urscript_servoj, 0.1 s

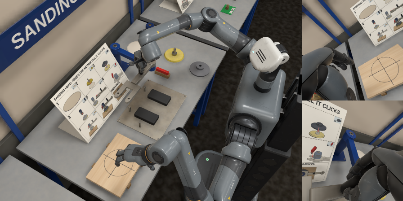R joints 104 40 -78 77 -108 104 -79, 599 -38 1081, 0 -1 -100, 67 -74 1, 16, tips 17 31 123, 25 63 125, 6 64 124, -14 59 121. L joints 2 65 47 128 79 -109 20, 404 452 1143, 0 0 -100, -100 0 0, 96, tips 17 13 122, 29 -106 123, 6 -107 125, -18 -107 121. Torso joints 605. Base. Camera 193 858 2119, 22 -56 -80, -93 -37 1
servoj([1.8178, 0.6960, -1.3633, 1.3363, -1.8887, 1.8204, -1.3874]) # right
rq_move(212) # right
set_thumb([0.017, 0.031, 0.123]) # right
set_index([0.025, 0.063, 0.125]) # right
set_middle([0.006, 0.064, 0.124]) # right
set_ring([-0.014, 0.059, 0.121]) # right
servoj([0.0330, 1.1356, 0.8187, 2.2371, 1.3738, -1.9078, 0.3501]) # left
rq_move(0) # left
set_thumb([0.017, 0.013, 0.122]) # left
set_index([0.029, -0.106, 0.123]) # left
set_middle([0.006, -0.107, 0.125]) # left
set_ring([-0.018, -0.107, 0.121]) # left
set_torso([0.605])
set_base([0.000, 0.000, 0.0000])

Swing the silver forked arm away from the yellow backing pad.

servoj([1.8189, 0.6919, -1.3640, 1.3288, -1.8896, 1.8192, -1.3908]) # right
rq_move(209) # right
set_thumb([0.017, 0.030, 0.123]) # right
set_index([0.025, 0.064, 0.124]) # right
set_middle([0.006, 0.065, 0.124]) # right
set_ring([-0.014, 0.060, 0.121]) # right
servoj([0.0332, 1.1361, 0.8166, 2.2352, 1.3729, -1.9064, 0.3493]) # left
set_base([0.000, 0.000, 0.0005])
